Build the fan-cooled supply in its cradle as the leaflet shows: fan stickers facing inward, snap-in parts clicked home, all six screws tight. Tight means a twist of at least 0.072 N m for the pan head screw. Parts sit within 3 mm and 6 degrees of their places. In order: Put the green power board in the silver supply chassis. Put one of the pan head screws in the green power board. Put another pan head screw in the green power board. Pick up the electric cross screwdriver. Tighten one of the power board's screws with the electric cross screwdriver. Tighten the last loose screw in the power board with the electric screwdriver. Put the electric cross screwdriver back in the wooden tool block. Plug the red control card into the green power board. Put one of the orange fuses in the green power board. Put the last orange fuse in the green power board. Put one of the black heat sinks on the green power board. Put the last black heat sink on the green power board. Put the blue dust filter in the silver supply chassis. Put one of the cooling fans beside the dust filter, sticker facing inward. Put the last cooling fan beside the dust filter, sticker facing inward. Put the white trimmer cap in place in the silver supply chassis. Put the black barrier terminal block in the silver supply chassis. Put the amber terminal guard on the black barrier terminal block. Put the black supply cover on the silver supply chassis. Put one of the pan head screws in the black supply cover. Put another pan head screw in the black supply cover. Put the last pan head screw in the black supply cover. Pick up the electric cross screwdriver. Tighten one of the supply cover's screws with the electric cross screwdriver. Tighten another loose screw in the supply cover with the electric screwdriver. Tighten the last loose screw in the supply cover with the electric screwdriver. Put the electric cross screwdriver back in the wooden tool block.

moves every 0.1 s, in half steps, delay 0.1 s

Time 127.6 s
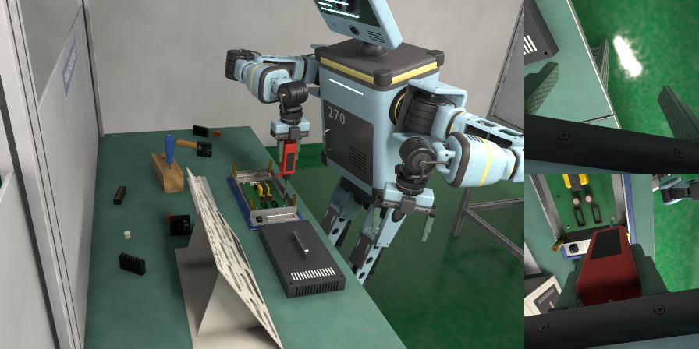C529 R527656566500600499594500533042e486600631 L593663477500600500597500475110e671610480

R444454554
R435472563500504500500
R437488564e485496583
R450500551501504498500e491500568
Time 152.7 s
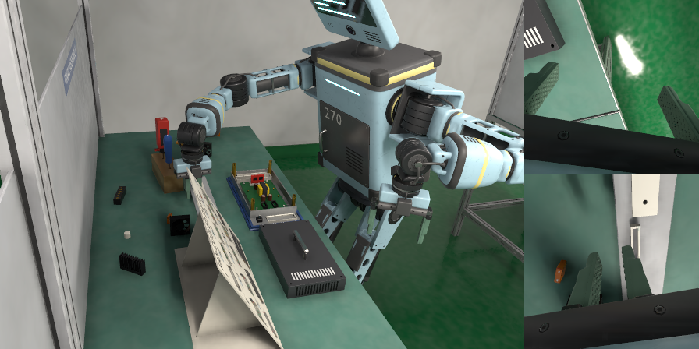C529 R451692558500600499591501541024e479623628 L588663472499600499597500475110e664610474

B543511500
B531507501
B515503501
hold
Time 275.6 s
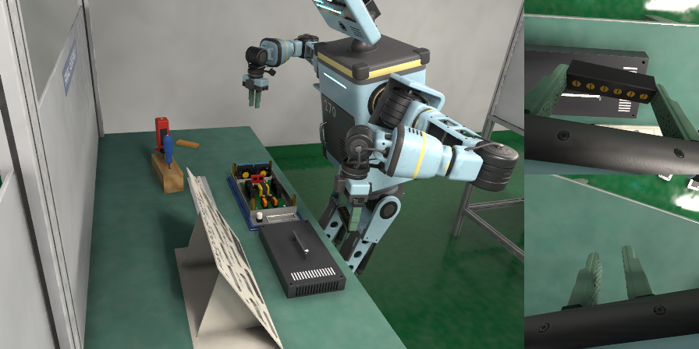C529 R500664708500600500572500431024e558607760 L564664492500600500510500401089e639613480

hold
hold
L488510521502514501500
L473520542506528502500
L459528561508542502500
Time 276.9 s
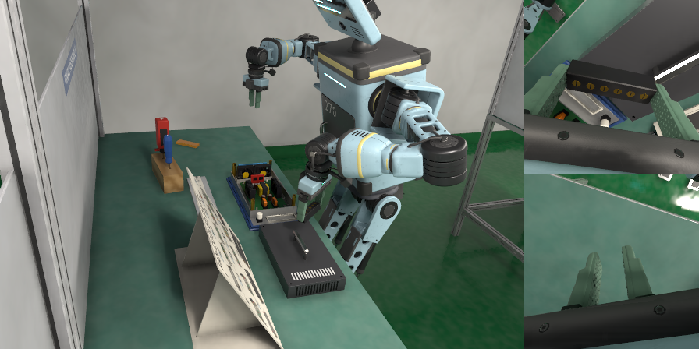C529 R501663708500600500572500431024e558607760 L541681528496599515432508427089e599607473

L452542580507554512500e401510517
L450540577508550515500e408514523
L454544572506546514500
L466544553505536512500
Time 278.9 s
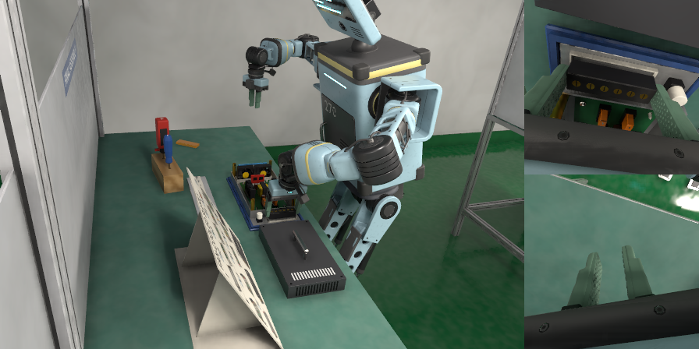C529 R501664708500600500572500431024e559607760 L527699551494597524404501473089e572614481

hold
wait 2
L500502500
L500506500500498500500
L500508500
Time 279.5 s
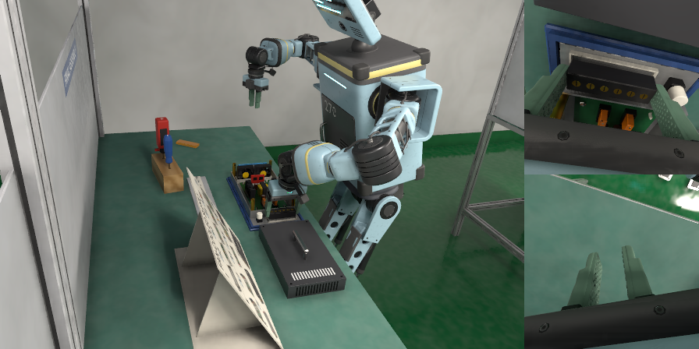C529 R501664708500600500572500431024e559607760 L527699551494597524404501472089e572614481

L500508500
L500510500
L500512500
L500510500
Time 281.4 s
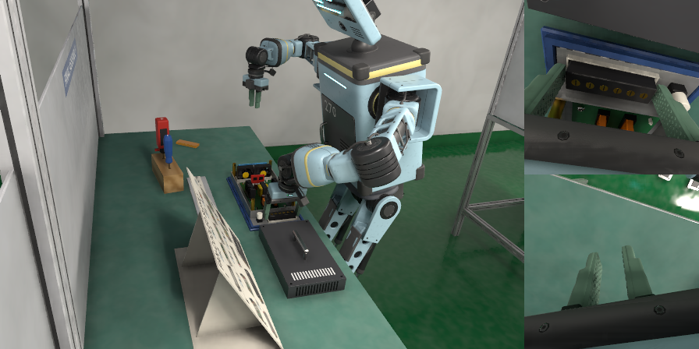C529 R500664708500600500573500431025e557607760 L527701551494597524404501472096e572615481

R429534486500488500540 L512456479499488496500
R416538482500486500540 L527454456496474493500e552470478
R410540480500486500540 L542450435495462490500e577470472
R407540481499486502536 L550450421493452488500e598474470
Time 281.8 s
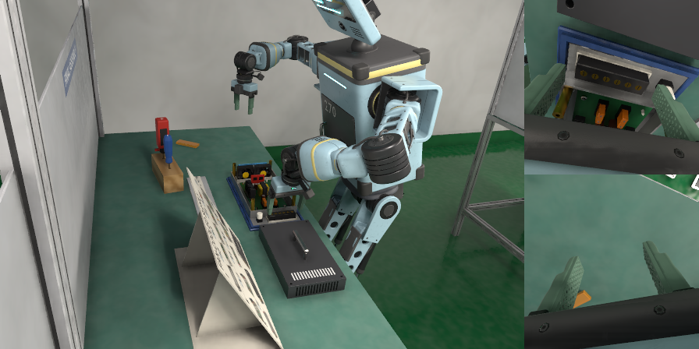C529 R486670705500600500578500437074e545609756 L530692546494597522407503463096e578611478

R408542481499484502500 L554452414494448486500
R408540481499484502500 L555454412493446488500
R406542481502484501500 L558456408491444489500
R406542481501486502500 L558456408491446489500
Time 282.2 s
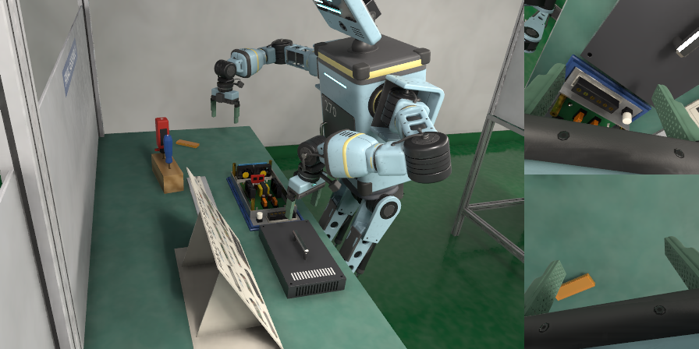C529 R467679701500600499584499446110e528612748 L541682528495599515428507431096e601607473

R406542479499486502500e430516440 L556456408491446489500
R408542481499486502500 L557456410490444491500
R407538481499484502500 L557456412490444493500
R411540483501484502500 L554458414490446493500
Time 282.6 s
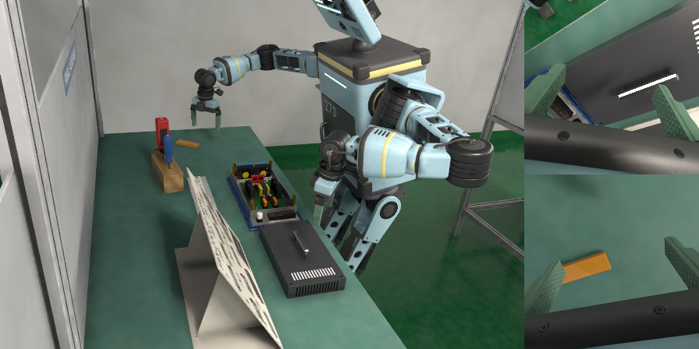C529 R444689696501600500590499457110e509618731 L554671507498600506467505406096e630610476

R425532485501488502500 L545464425491456495500e561518520
R443524490499492502500 L535474444492466498500e544518515
R468512495 L520486468496480499500e522512509
R488500499 L505492489
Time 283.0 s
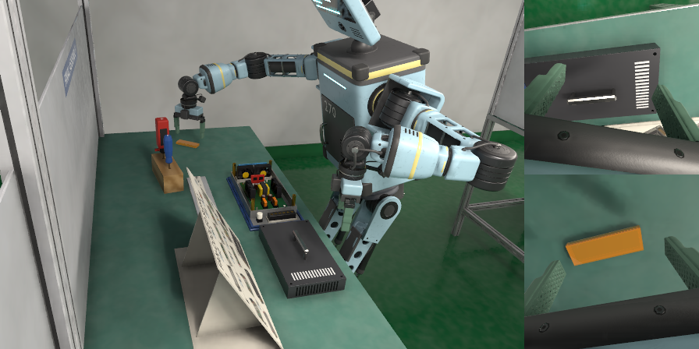C529 R430695693501600499594499465110e501622719 L563664493499600500496500400096e640614480

R499504502502500501500
hold
hold
hold
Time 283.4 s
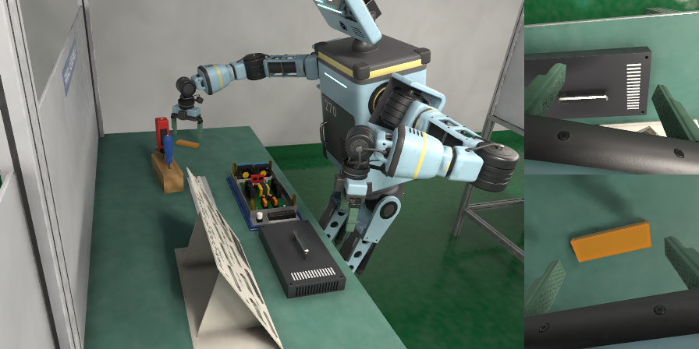C529 R430695693500600500594500465110e501622718 L563663492499600500497500400096e640614480

R501520502500498500500
R501540502
R501548502500498500500
R499538502 L500500500
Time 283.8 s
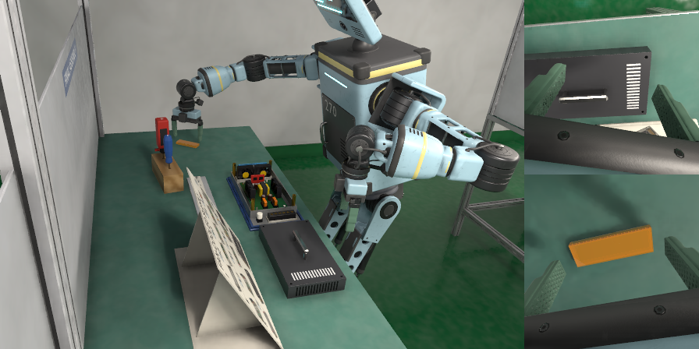C529 R430701694500600500594500466110e501625717 L563664492499600500497500400096e639614480

R500522500
hold
R498500499
hold
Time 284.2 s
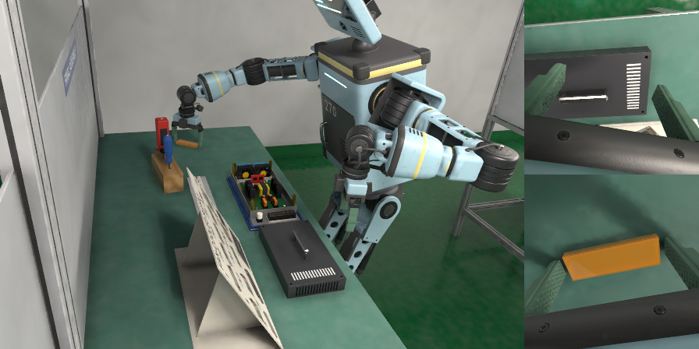C529 R430705694500600500594500466110e500627716 L563663492499600500497500400096e640614480

hold
R500500500500500500460
R500500500500500500460
R500500500500500500460
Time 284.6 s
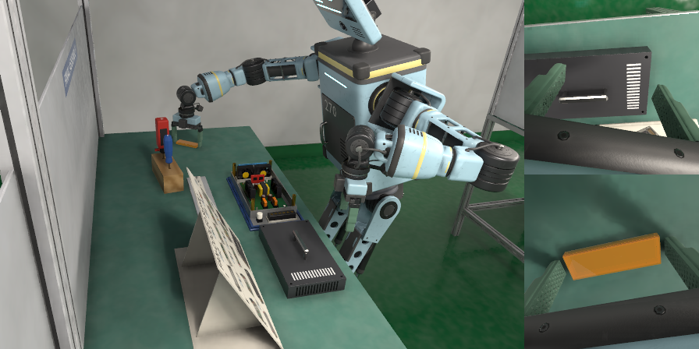C529 R430705694500600500594500466105e500627716 L563663492499600500497500400096e640614480

R500500500500500500490
R500500500500500500490
R500500500500500500490
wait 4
R500492500
R503482497
R514470481500498500500
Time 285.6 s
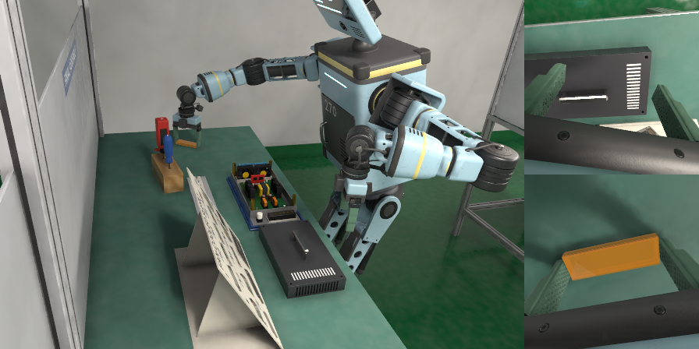C529 R430704694500600500594500466097e501626716 L563664492499600500497500400096e640614480

R530466463500494500500
R543464444500490500500e509474528
R552464430498488499500
R558468423499488498500
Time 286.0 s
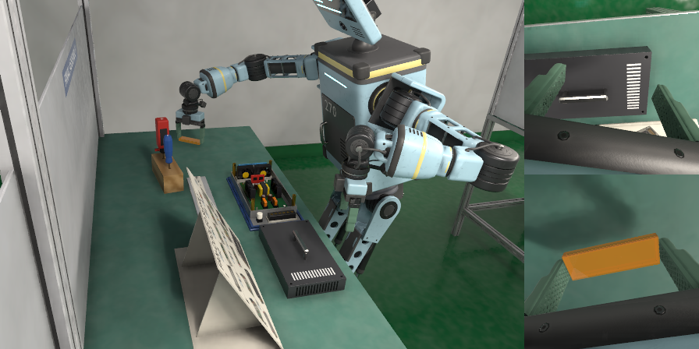C529 R437697684499600500596501471097e502621722 L563664492499600500497500400096e640614480

R560468422501488498500
R560472422501488498500
R559474419499488498500
R559474419499488498500e490488485
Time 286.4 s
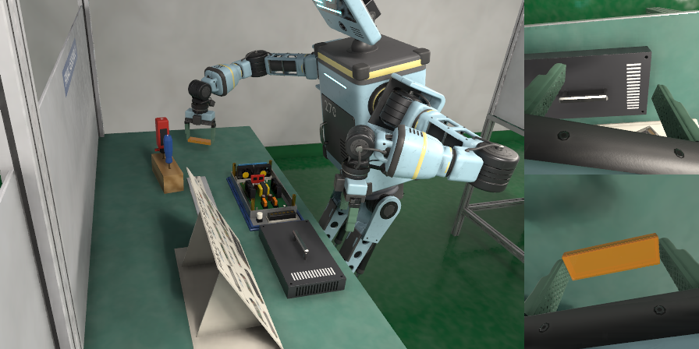C529 R449690668500600500598500480097e502620722 L563663492499600500497500400096e640614480

R558472421500488500500e487486480
R558472423500488500500e484490475
R560476422501488498500
R558474421501488498500
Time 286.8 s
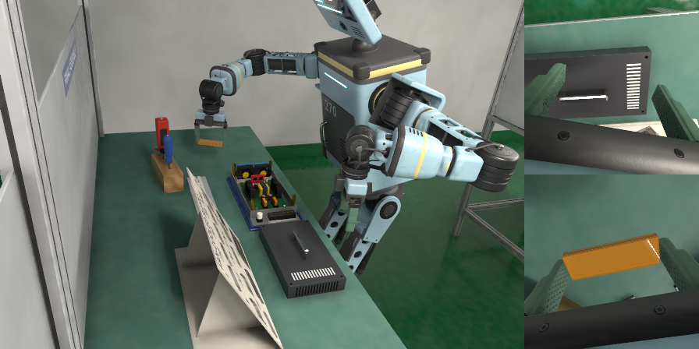C529 R462684650500600500599500489097e499618717 L563664492500600500497500400096e639614480

R553472426500490500500
R545478438498492499500
R534484454498492499500
R520492475 L500500500
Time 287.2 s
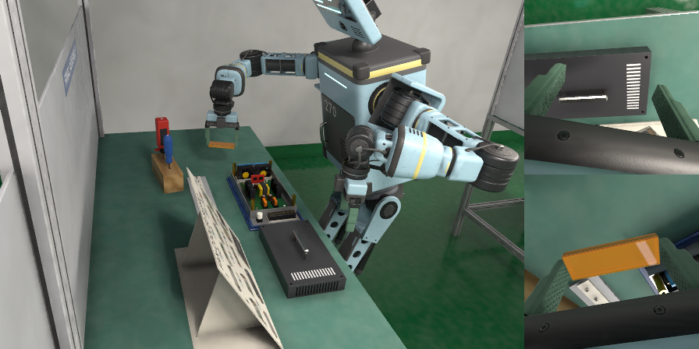C529 R473679636500600500600500496097e495617709 L563664492499600500497500400096e640614480

hold
hold
hold
B500502500
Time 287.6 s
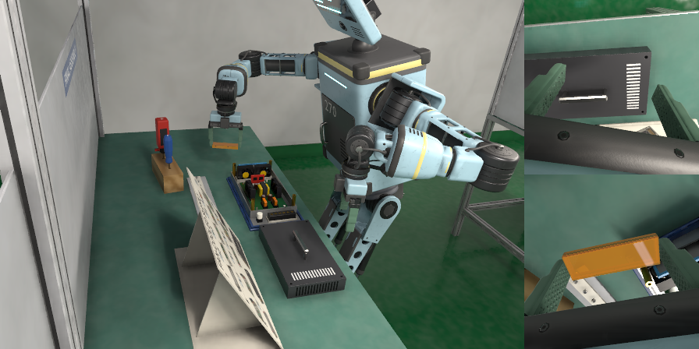C529 R474678634500600499600500497097e495617709 L563664492499600500497500400096e640614480

B500507500
B500515500
B500523500
B500528500
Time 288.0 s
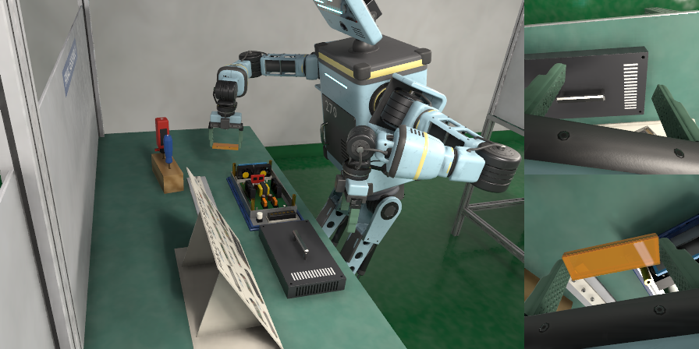C529 R475679632500600499600500497097e496617706 L564663490499600500497500400096e640614477

B500531500
B500532500
B500530500
B500525500
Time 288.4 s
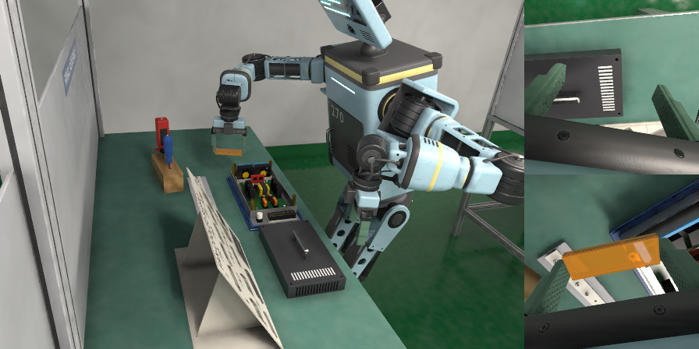C529 R479678617500600499600500497097e501617690 L568664475499600500497500400096e645614461

B500519500
B500511500
hold
hold
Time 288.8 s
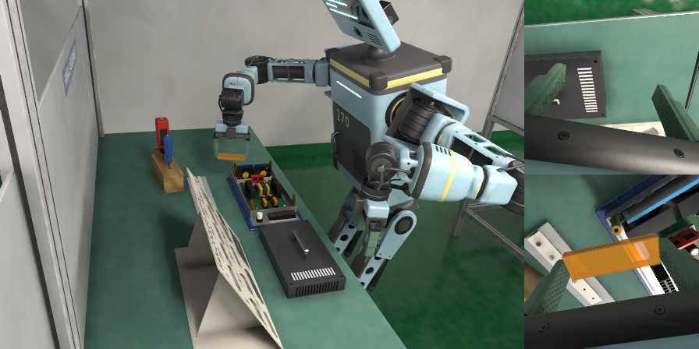C529 R481678609500600500600500497097e502617685 L570664468499600500497500400096e647614456

hold
hold
hold
hold
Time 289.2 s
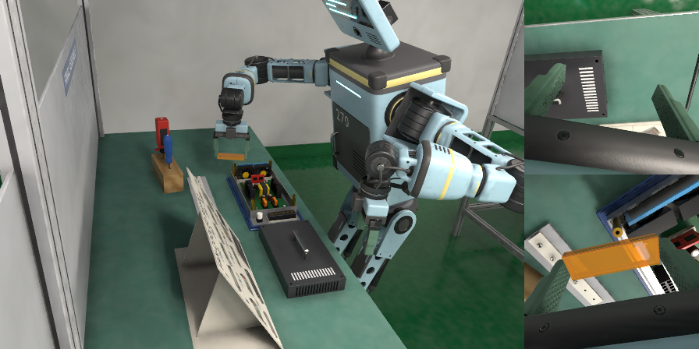C529 R481678611500600499600500497097e502617685 L570663469499600500497500400096e646614456

hold
hold
R517496478500496500500
R534494454500494500500
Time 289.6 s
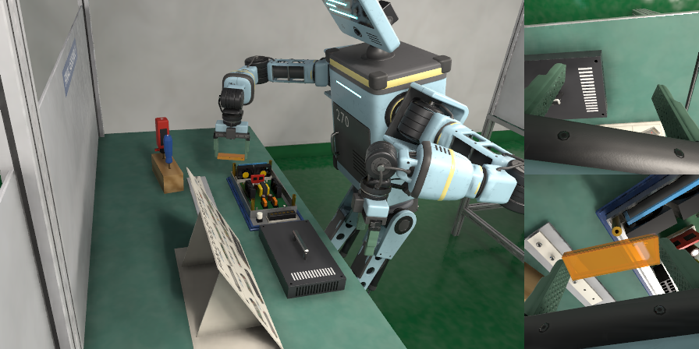C529 R481678610500600499600500497097e502617684 L570663469499600500497500400096e646614456

R549492433500490500500
R556490422500488500500
R561488418500488500500
R562488416500488500500e484494418
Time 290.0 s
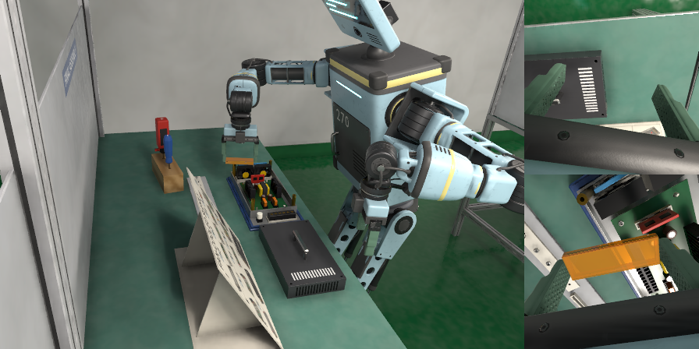C529 R492676595500600499600500505097e498618671 L570664469499600500497500400096e646614456

R562488416501488498500
R562488416501488498500
R562490414500486500500
R562488416500486500500
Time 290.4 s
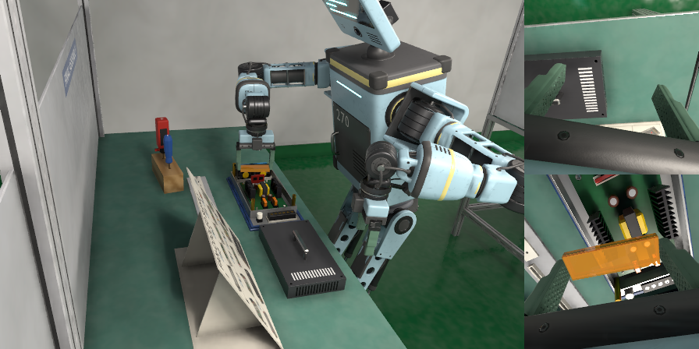C529 R506674577500600500599500514097e496618651 L570664469499600500497500400096e646614456

R562488416500488500500
R561492418498488499500
R555512424498488499500e518502416
R546538436500490500500
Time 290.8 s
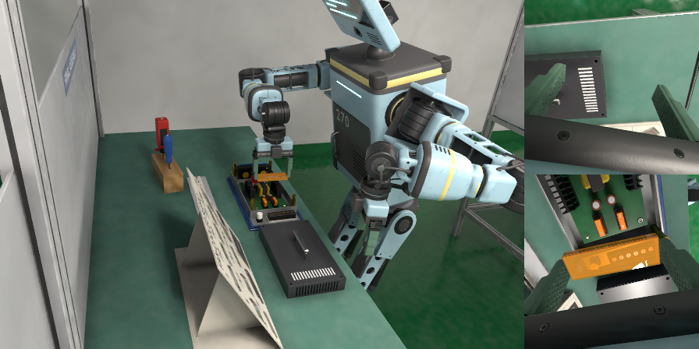C529 R519672559500600500597500524097e499618632 L570664469499600500497500400096e646614456

R532570455500494500500
R518588474
R509582490498498499500
R502562499
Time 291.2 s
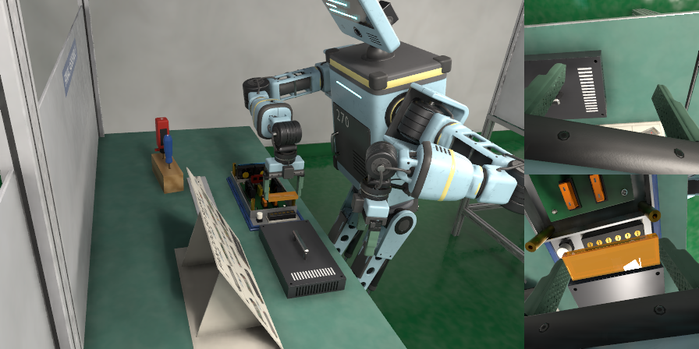C529 R525685550500600501596499527097e503624624 L570664469499600500497500400096e646614456

R500534500
hold
R500500500
hold
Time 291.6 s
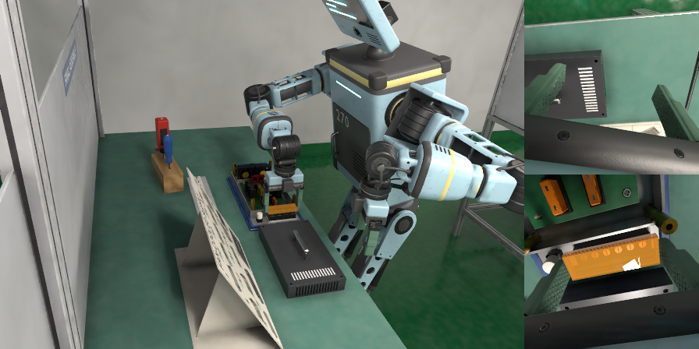C529 R526694550500600500596500528097e504629624 L570663469499600500497500400096e646614456

R500502500
R502508501501500502500
R502514501501498504500
R502512501
hold
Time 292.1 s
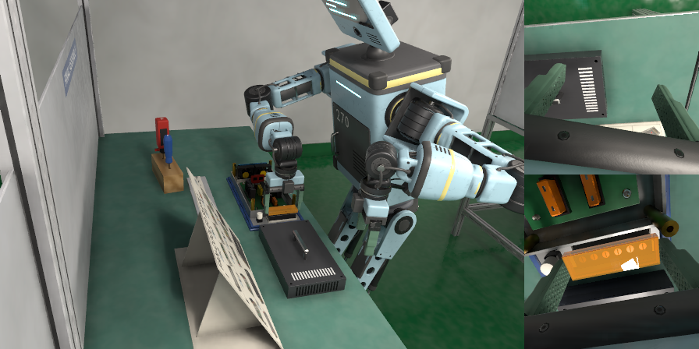C529 R526695550499600500596501528097e504630623 L570664469499600500497500400096e646614456

hold
hold
R498500499
R498502499
R500506500
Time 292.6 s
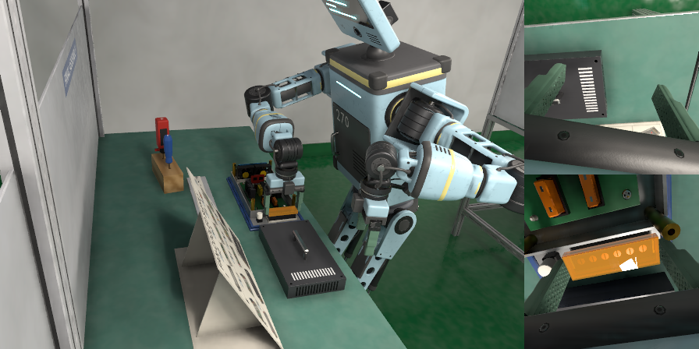C529 R526696550498600500596501529097e504630623 L570664469499600500497500400096e646614456

R500508500
R500510500
R500510500
R500510500
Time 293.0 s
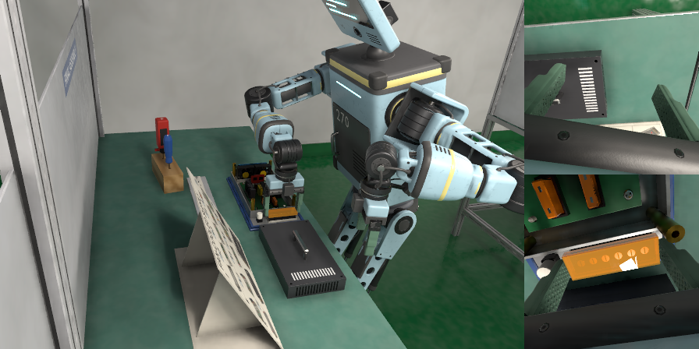C529 R526698550498600500596501529097e505631623 L570664469499600500497500400096e646614456

R500510500
R500510500
hold
hold
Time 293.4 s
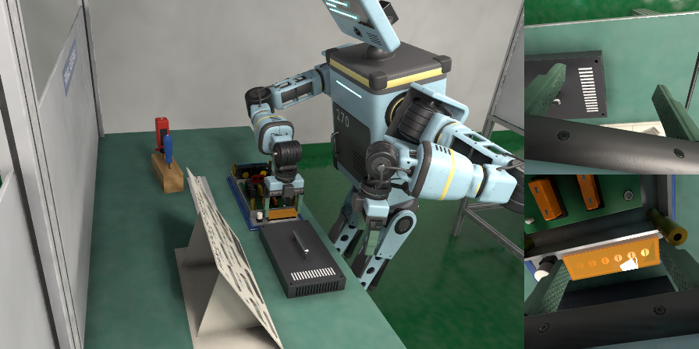C529 R526698550499600500596501529097e505632623 L570663469499600500497500400096e646614456

R500506500500500500514
R500500500500500500507
hold
hold
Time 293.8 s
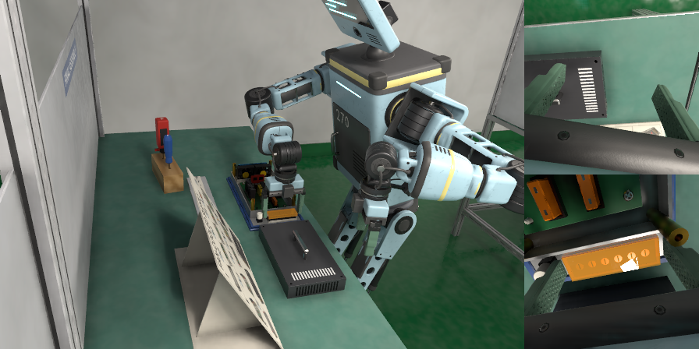C529 R526699550499600500596501529104e505632624 L570664469499600500497500400096e646614456

hold
hold
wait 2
R500488500 L491504510500484500460
R500474500e494478498 L480508519500468500460
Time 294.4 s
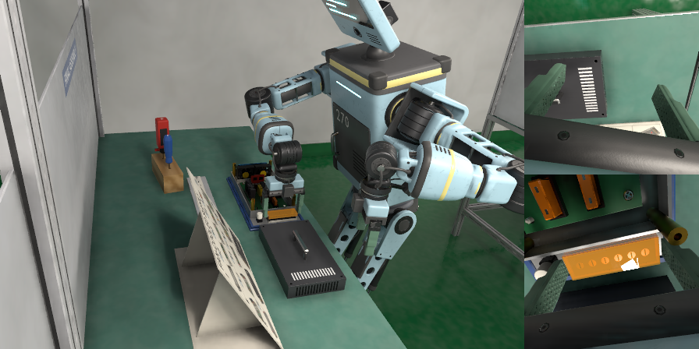C529 R526698550499600500596501529104e505631624 L570664469499600500502500400088e646614456

R498452501 L469512528500454500460
R498432506 L463516533502444501462
R498412514 L462518537502440501500
R497400524500502500500 L462516537500438500500
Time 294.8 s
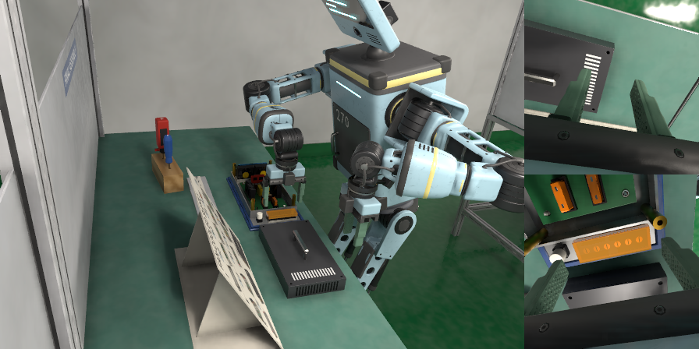C529 R526684551499600500596501529104e502623625 L562667476500600500539500408035e636610452

R497400541502504501500 L462516539500438500500
R495408555502504501500 L460516538501440502500
R492420571500504500500 L460516536501438502500
R492434585501506498500e481462580 L462514537502438501500
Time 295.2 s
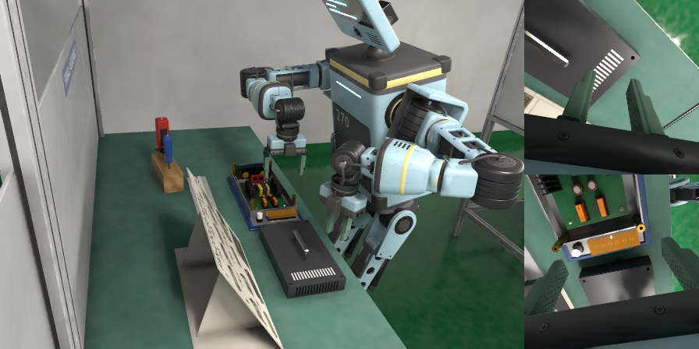C529 R524663563498600500597502526104e498613635 L554671484500600500576500435035e623607450

R491452597501508498500e484470591 L462514537502438501500e436484498
R489464603501508498500e490480599 L460516536500438500500
R490474607502508499500e497488605 L460516536500438500500
R490474607502508501500 L462516539502440501500
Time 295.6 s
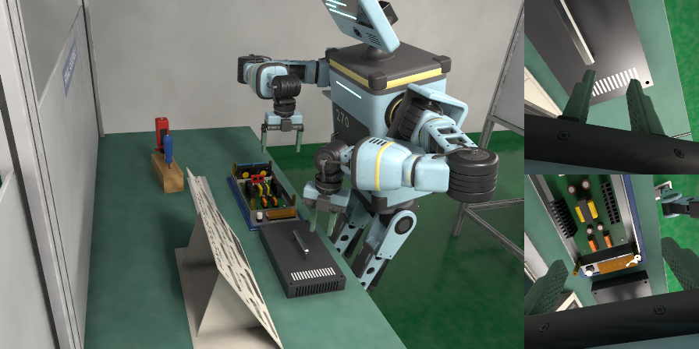C529 R522655584499600500598501520104e495608656 L546674492500600500597500476035e608604450

R490476607500508500500 L462516537501440502500
R490476607501508498500 L465516536501442502500
R490476607502508499500 L471512529500450500500
R490476607502508499500 L477508522500462500500
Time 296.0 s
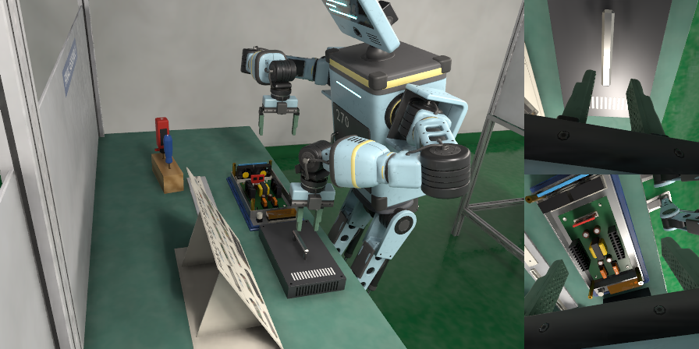C529 R520649607499600500599501514104e500606681 L538677499500600500598500518035e596604452

R490476605501508498500 L488504511500480500500
R490476605501506498500 L497502503
R490476607500506500500e580490613
R490476607502508501500e588492607
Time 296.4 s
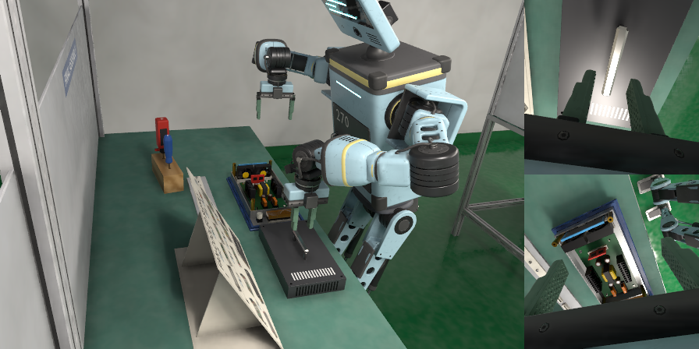C529 R517644630499600499600501509104e514605707 L537678501500600500596500526035e593604452

R488476605502508501500e594494594
R488476605501508498500
R488474605501508498500
R488476605502508501500
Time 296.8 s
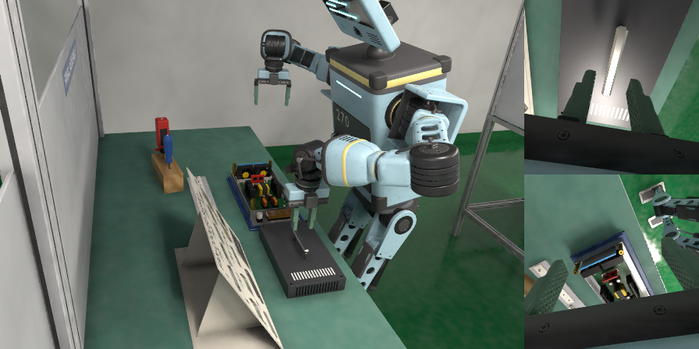C529 R515638653500600499600500503104e536604725 L537678501500600500597500526035e593604452

R488478605502508501500
R488480605500508500500
R490486607500508500500
R489498601502508501500
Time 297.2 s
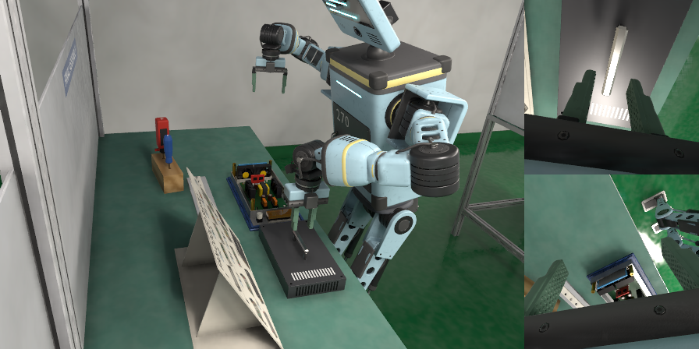C529 R513634677500600499600500497104e558605735 L537678501500600500597500526035e593604452

R492518577502506501500e564510515
R494532550
R495524524502502501500
hold
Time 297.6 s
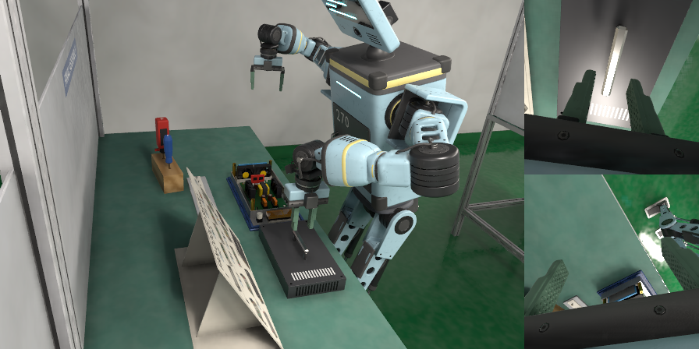C529 R512639689500600500600500495104e568607737 L537678501500600500597500526035e593604452

hold
hold
L505518489
L508536479
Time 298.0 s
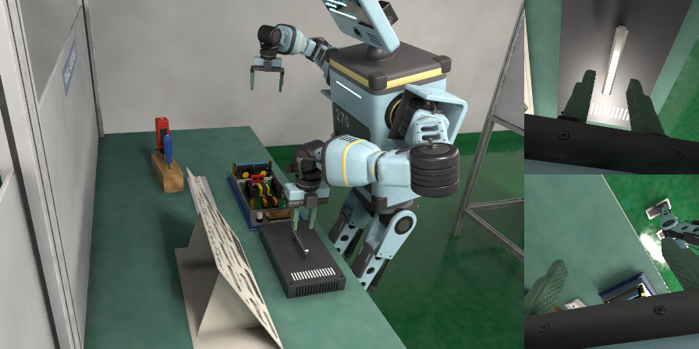C529 R511639689500600500600500494104e568606737 L537679500500600500597500526035e594605452

L509550478
L504554485e505512497
L502550492
L501540498
